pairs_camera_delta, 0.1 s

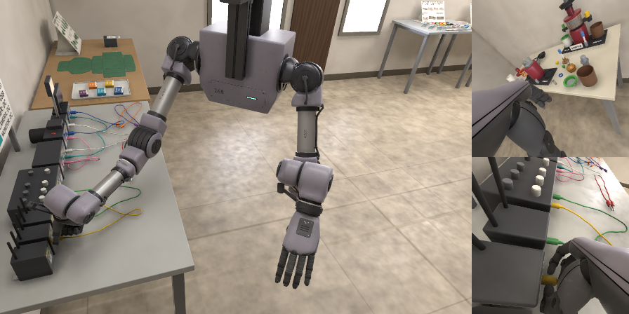R -574 274 1061, -31 93 21, -5 -24 97, 7, tips 16 31 109, 22 61 110, 5 43 73, -11 40 65, -27 38 58. L 132 263 820, -6 82 57, 36 -52 78, 96, tips 15 12 123, 26 -106 124, 5 -106 125, -16 -106 122, -40 -102 103. Base. Camera 897, 6 -82 -57

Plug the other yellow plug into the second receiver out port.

R: position x=+0 y=-1 z=+0 grip=-1 thumb thumb_x=+0 thumb_y=+1 thumb_z=+0 index index_x=+0 index_y=+0 index_z=+0 middle middle_x=+0 middle_y=+0 middle_z=+0 ring ring_x=+0 ring_y=+0 ring_z=+0 little little_x=+0 little_y=+0 little_z=+1 | L: position x=+0 y=+0 z=+0 thumb thumb_x=+0 thumb_y=+0 thumb_z=+0 index index_x=+0 index_y=+0 index_z=+0 middle middle_x=+0 middle_y=+0 middle_z=+0 little little_x=+0 little_y=+0 little_z=+0 | base forward=+0 left=+0 turn_left=+0.0
